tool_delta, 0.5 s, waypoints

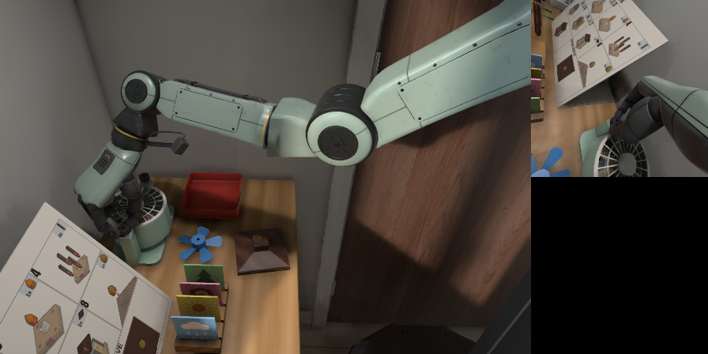R -279 562 509, 0 100 0, -71 -1 -71, 8, tips 20 36 149, 21 71 150, 8 54 76, -14 52 67. Base. Camera 1426, 0 65 76, 100 0 0

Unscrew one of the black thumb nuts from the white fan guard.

R501500499500500494492t499510498i502490497m500500501r500500500 B500500500
